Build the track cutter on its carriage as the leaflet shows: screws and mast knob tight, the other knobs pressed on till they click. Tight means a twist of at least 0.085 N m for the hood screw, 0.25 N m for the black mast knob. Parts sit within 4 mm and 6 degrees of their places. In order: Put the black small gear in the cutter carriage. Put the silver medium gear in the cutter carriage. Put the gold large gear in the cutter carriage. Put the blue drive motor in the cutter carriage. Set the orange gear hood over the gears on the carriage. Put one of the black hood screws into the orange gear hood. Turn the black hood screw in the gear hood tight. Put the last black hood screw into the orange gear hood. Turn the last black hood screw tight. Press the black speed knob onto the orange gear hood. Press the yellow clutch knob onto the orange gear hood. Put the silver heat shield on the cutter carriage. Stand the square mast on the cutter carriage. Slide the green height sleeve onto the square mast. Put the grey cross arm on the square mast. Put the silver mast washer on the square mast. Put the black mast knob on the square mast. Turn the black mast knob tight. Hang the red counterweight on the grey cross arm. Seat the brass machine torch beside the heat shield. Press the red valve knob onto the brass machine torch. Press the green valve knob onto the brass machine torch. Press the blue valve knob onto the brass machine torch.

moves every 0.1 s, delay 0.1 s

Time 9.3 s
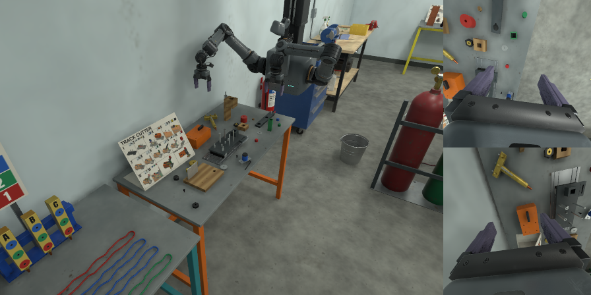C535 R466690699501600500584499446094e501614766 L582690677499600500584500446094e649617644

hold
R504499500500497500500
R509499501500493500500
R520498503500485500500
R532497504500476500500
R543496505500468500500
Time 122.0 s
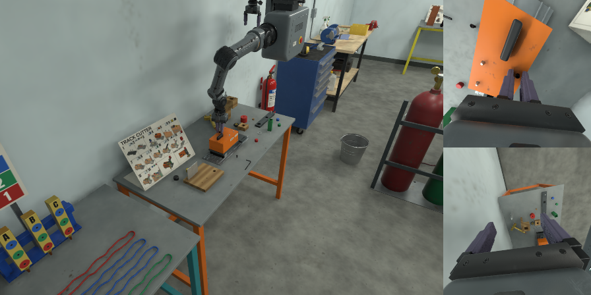C535 R554611804500600500584500445094e629533822 L494739640500600500403500523017e504607597

L499500500500447500500
L500500501500447500500
L500500500500448500500
L500500500500447500500
L500500500500447500500
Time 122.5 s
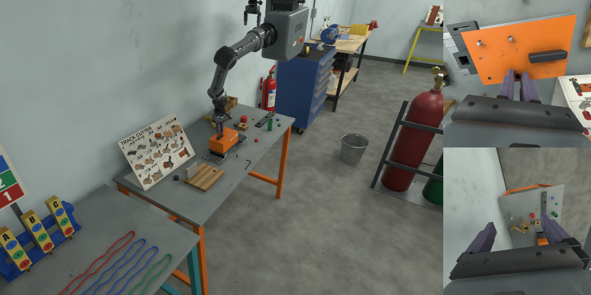C535 R554611804500600500584500445094e629533822 L494739639499600500428500430017e504607597

L500501500500447500500
L500501500501449501500
L500500500501459501500
L500500499500470500491
L500500500500484500500
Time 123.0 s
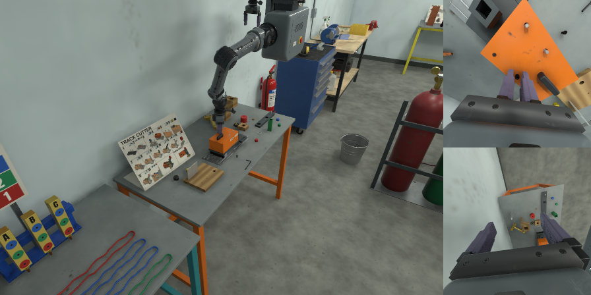C535 R554612804500600500584500445094e629533822 L494739639498600500509500400017e504607597

L500500500500495500500
hold
hold
hold
L501500501500511500497
L501500501500524500506
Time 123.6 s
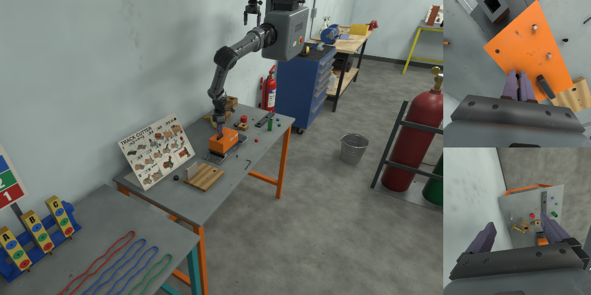C535 R554612804500600500584500445094e629533822 L494739639498600500516500401009e504607597

L501500501500538499500
L501500501500548499500
L501500501500551500500
L501500501500552500500
L501500501499553499500
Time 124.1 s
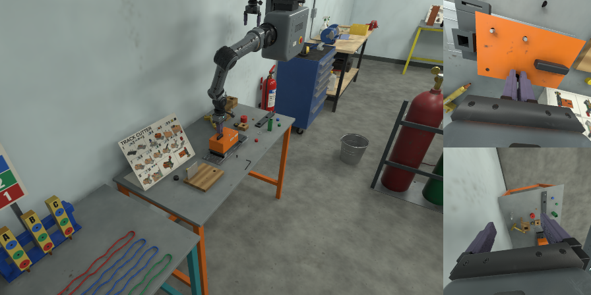C535 R553612804500600500584500445094e629533822 L494739639499600500440500420009e504607597

L501500501499553499500
L501500501500552500500
L501500501500552500500
L501500501500553499500
L501500501500553499500
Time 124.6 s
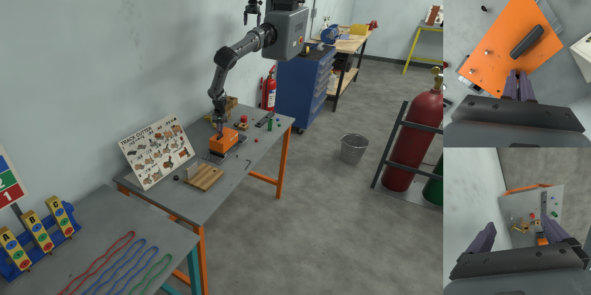C535 R553611804500600500584500445094e629533822 L494739639499600500400499507009e504607597

L501500501500552500500
L501500501500552500500
L501500501500553499500
L501500501500553499500
L501500501500553500500
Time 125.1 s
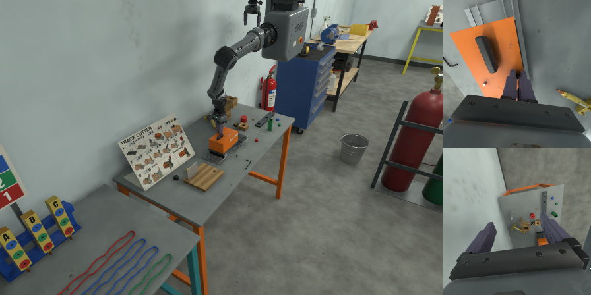C535 R553611804500600500584500445094e629533822 L494739640500600500452500588009e504607597

L501500501500552500500
L501500501500552500500
L501499501500553500500
L501499501499553500500
L501499501499552499500
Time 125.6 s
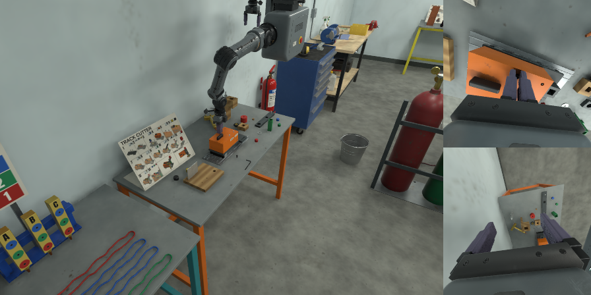C535 R553612804500600500584500445094e629533822 L494739640499600499548501588009e504607597

L501499501500553499500
L501500501500553499500
L501500500500552499500
L501500500500551499500
L501500500500542500500
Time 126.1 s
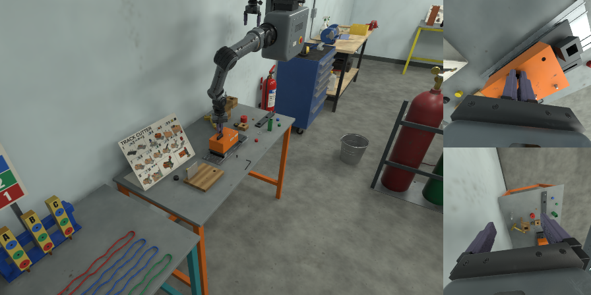C535 R553611804500600500584500445094e629533822 L495739640499600499600501498009e504607597

L501499501500530500515
L501499501500516500508
hold
hold
hold
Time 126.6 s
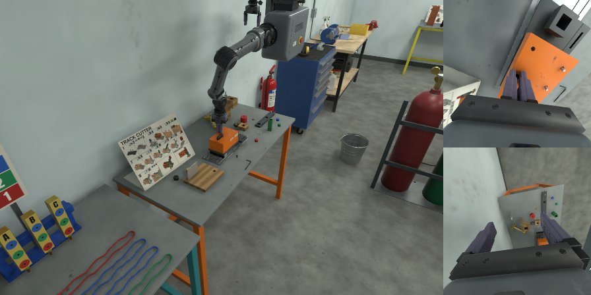C535 R553611804500600500584500445094e629533822 L495739640498600499595501470013e504607597

hold
L499500499500498500500
L500500500500488500500
L500500500500477500500
L500500500500463500500
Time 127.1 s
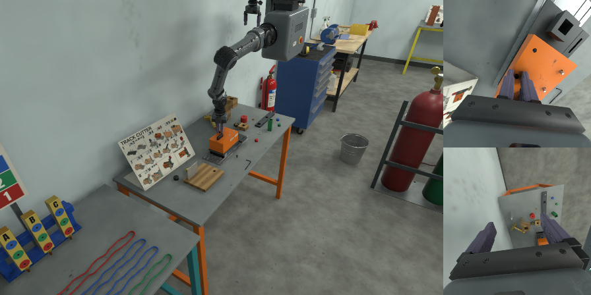C535 R554612804500600500584500445094e629533822 L495739640499600499599501487017e504607597

L500500500501452500500
L500500500501448500500
L500500499500448500500
L500500500500447500500
L500500500500447500500
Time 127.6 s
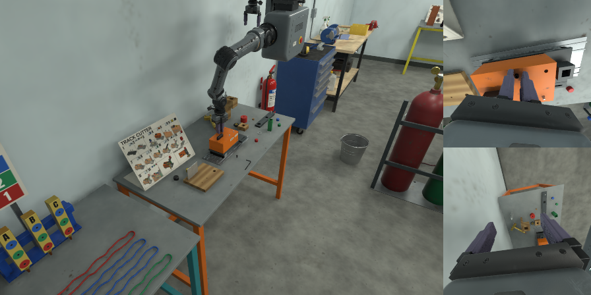C535 R554611804500600500584500445094e629533822 L495739640499600499574501567017e504607597

L500500500500447500500
L499500500500447500500
L500500501501448501500
L500499501500448501500
L500499500500447500500
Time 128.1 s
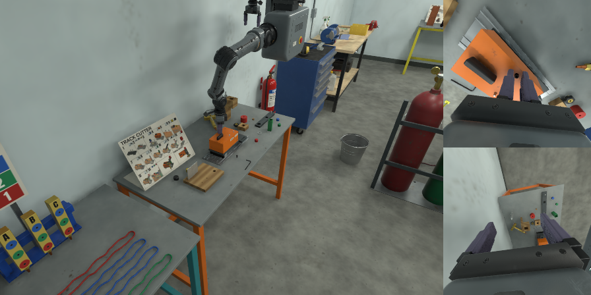C535 R554611804500600500584500445094e629533822 L494739640500600500483500599017e504607597

L499500500501447500500
L500501499501447500500
L500500500500447500500
L500500501500447500500
L500500500500448500500
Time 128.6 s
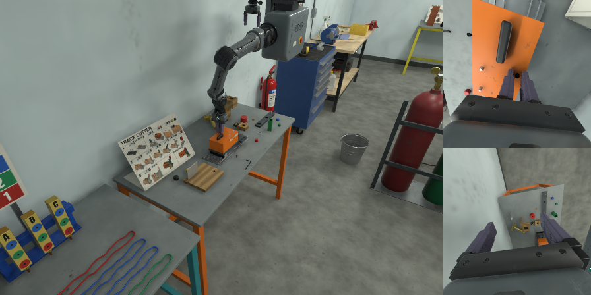C535 R554611804500600500584500445094e629533822 L494739640500600500408500538017e504607597

L501500499500448500500
L500500500500447500500
L500500500501447500500
L500500500501447500500
L500500499500447500500
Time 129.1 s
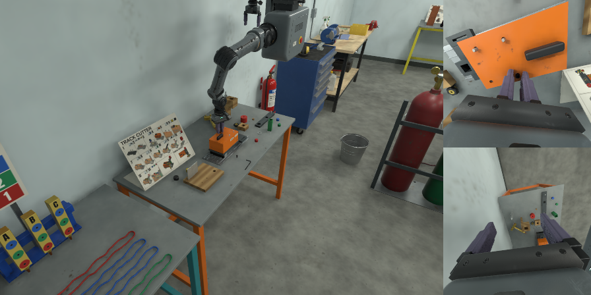C535 R554612804500600500584500445094e629533822 L494739639499600501424500435017e504607597

L500501500500447500500
L500501500500447500500
L500500500500449500500
L500500500500459500500
L500500500501470500491
